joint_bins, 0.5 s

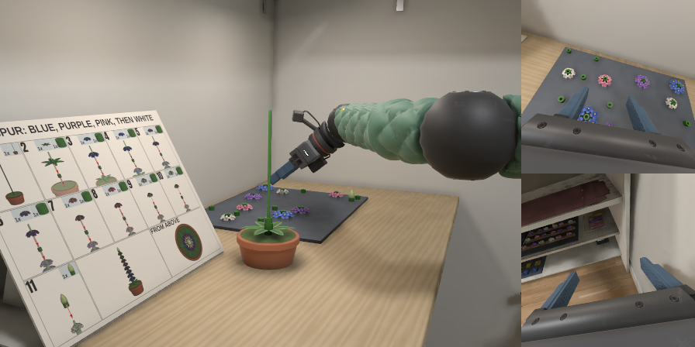R joints -35 -1 0 143 1 -50 -2, 455 -242 565, 84 0 -54, 0 -100 0, 110. L joints 89 31 -92 89 41 -69 -105, 1012 104 858, 76 9 -65, 12 -99 -1, 68. Torso joints 480. Base. Camera 492 1173 1082, 46 -87 -18, -88 -47 1

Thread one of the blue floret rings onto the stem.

128 128 128 129 128 127 128 255 128 89 128 76 139 152 103 159 127 128 128 128
